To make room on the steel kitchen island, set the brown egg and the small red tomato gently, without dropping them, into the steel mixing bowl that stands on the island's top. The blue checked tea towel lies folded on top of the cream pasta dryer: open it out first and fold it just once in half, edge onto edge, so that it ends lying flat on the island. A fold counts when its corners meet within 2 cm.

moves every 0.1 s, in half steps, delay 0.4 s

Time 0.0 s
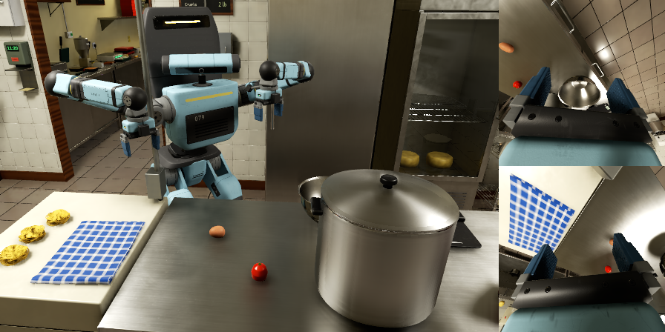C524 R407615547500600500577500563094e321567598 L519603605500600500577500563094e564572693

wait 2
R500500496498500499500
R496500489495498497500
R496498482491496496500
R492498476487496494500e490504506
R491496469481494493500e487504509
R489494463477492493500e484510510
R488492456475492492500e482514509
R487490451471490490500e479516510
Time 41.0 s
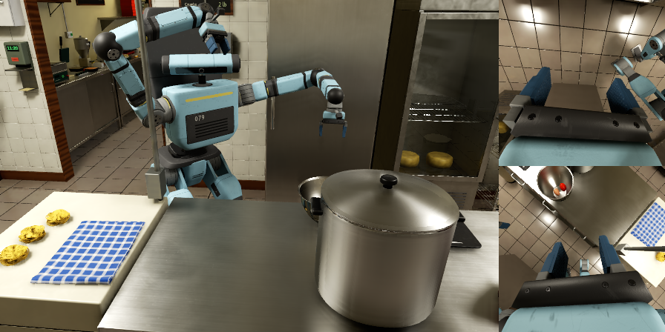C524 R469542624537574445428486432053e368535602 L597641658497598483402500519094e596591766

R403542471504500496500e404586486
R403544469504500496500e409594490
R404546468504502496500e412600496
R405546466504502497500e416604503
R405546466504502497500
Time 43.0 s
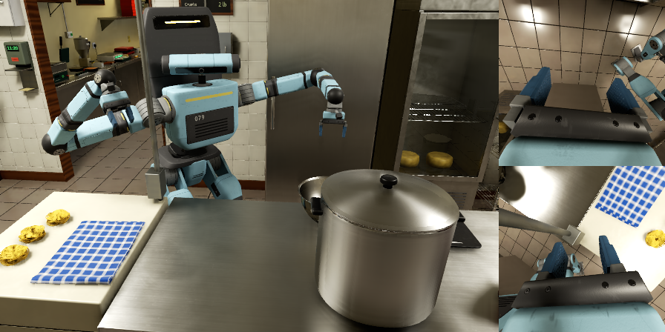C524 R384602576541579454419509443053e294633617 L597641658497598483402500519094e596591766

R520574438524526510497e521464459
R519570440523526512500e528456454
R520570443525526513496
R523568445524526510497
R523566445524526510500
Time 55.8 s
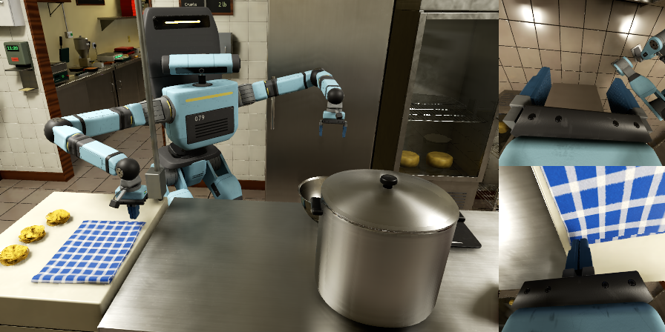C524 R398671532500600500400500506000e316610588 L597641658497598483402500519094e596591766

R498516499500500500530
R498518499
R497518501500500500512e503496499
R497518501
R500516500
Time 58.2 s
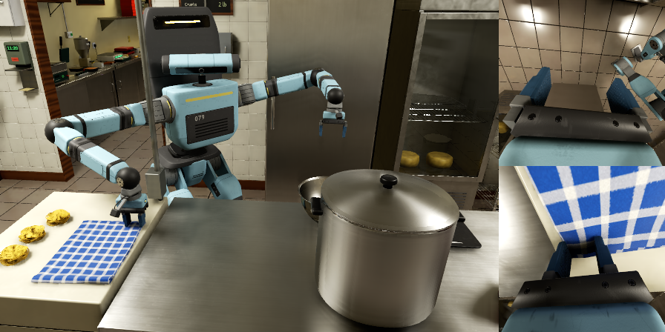C524 R397680531500600500400500506032e317610587 L597641658497598483402500519094e596591766

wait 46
R500502500500500500490
R500502500500500500490
R500502500500500500490
R500502500500500500490
R500502500500500500490
R500502500500500500490
R500502500500500500493
R500502500501500498494
hold
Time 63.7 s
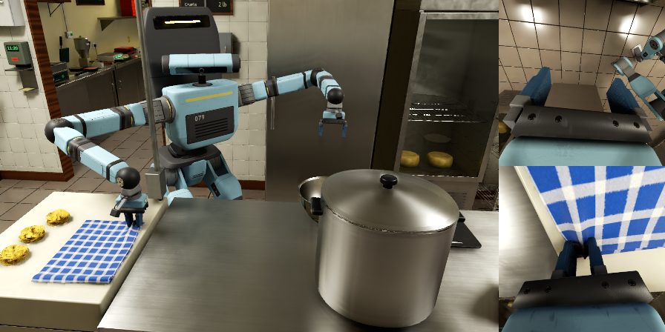C524 R397680531500600500400500506023e317610587 L597641658497598483402500519094e596591766

R500502500500500500495
hold
hold
hold
hold
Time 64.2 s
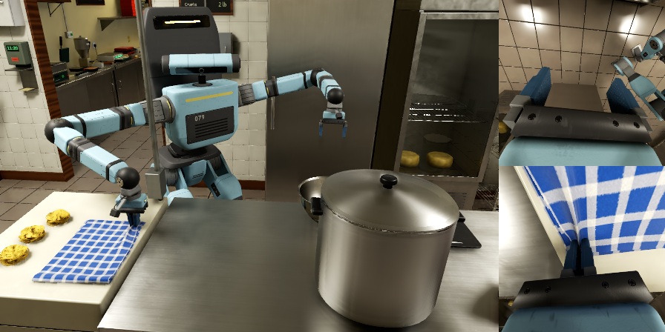C524 R397680532500600500400500506004e317610588 L597641658497598483402500519094e596591766

R500492500
R500476500
R501464498
R502460501
R500470500
R500486500
hold
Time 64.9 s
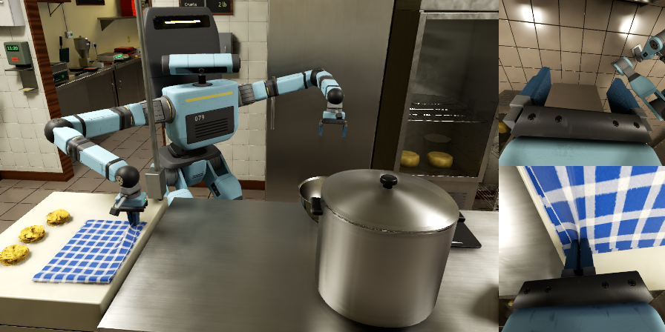C524 R397677531500600500400500506002e317610588 L597641658497598483402500519094e596591766

hold
hold
R500500500
R510502498502504501500
R531504496502510501500
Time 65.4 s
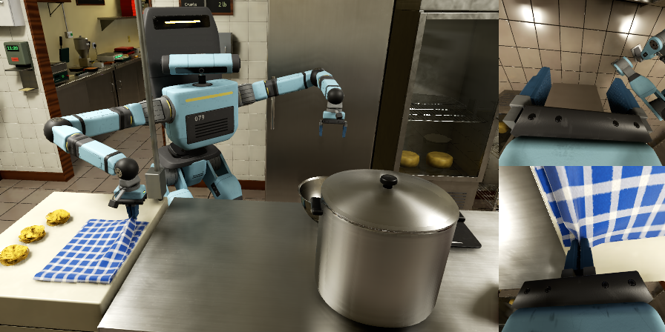C524 R397671532500600500400500506002e316610589 L597641658497598483402500519094e596591766

R550506494502514501500
R555508494503516499500e545480469
R556508495503516499500
R557506493503516499500
R561508495504518497500
R564508498504518497500
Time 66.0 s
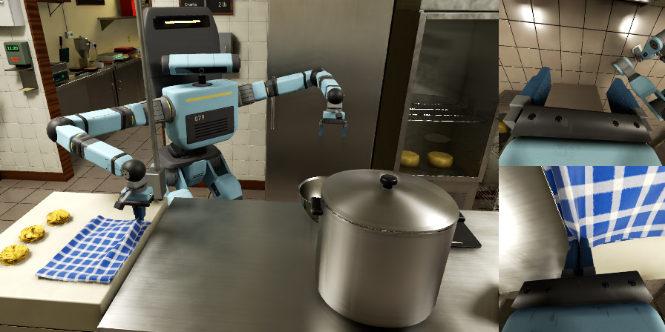C524 R405672531500600501401500514002e321608585 L597641658497598483402500519094e596591766

R567508500505518498500 L491502491500500500494
R572508500508520497500 L466504470500502500500
R574510504509522496500 L445506450500506500490
R575510506509520496500e561494477 L437508442500506500500
R575508511509516496500e560494479 L439508443500506500494e494486436
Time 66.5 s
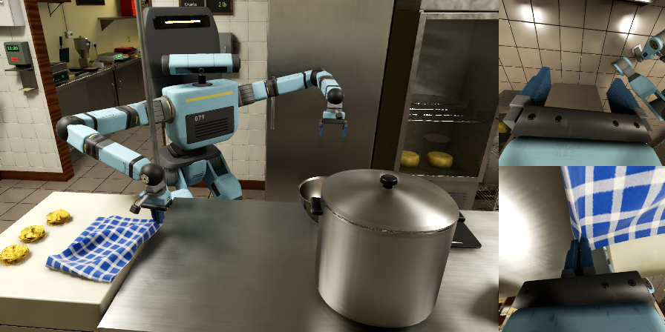C524 R421674529502600505405500530002e335605576 L596641658497598483402500519094e596591766

R576504518509512496500e556500481 L440508445500506500500e492486436
R573506523510508494500e553504484 L438506444500504500494e490488435
R572510527511506492500 L439508443500504500500
R570510531513504493500 L439508443500506500494
R568508534513500493500 L440508445499506502500
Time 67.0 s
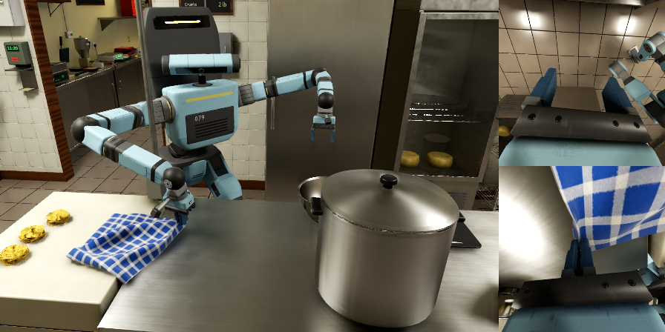C524 R442677531506599513411500546002e352603569 L582643644496599484403500523077e596589753

R566506538512498495500 L440508445497504501495
R562506542510498494500 L440508445498504499500
R557504542510496494500 L438508444500506500494e476496432
R552506544512494495500 L438508444500506500500e471492432
R549504545510494494500 L439508443500506500494
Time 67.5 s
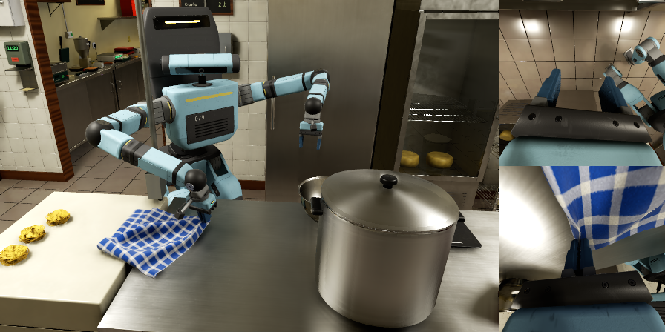C524 R462679540513596524413500549002e366606566 L565645629495599484404500528059e593588734

R546502546509492496500e535506497 L439508443
R546502547509492496500e539504497 L438508444498504499494
R545504549509492496500 L440508445498506499500
R543504548509492496500 L451506455
R546502547510492494500 L472502475499502502500
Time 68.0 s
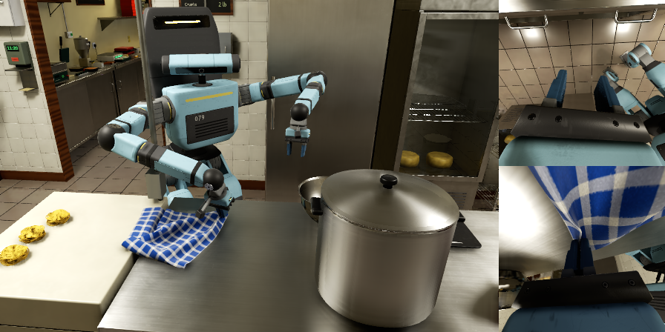C524 R477680552516593533410500544002e376609564 L548647613494599484405500533048e585587715

R538502539509494496500 L494500495
R521500524
hold
R498500499 L498500499
hold
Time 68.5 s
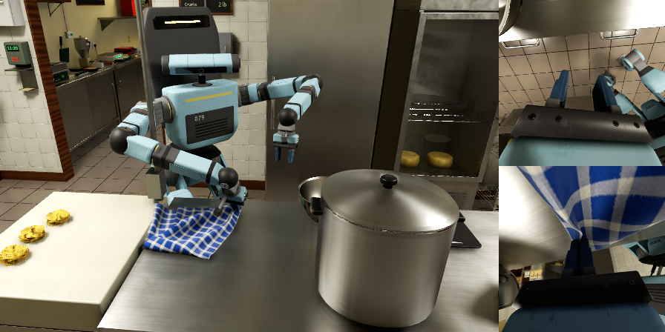C524 R489681565517589543407500537002e386611564 L536649602494599484407500536042e577588701

hold
hold
R500500500
R498498499
R489480495500502500500
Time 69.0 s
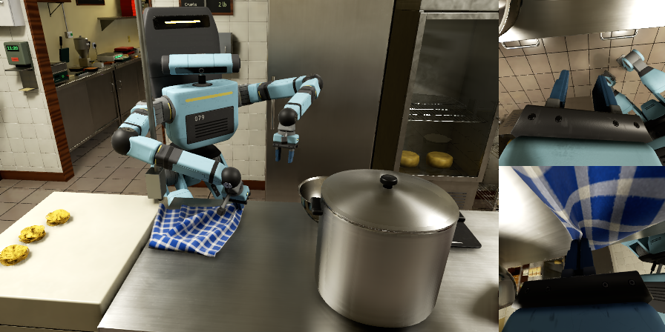C524 R491681567517588544407500536002e388612564 L536649602494598484407500536042e578588701

R478456487497504501500
R471442483497506501500
R466440483497508501500
R462444481496508503500
R459448479498508504500 L498500499
R451450478499510502500e449468508 L479508485500498500500
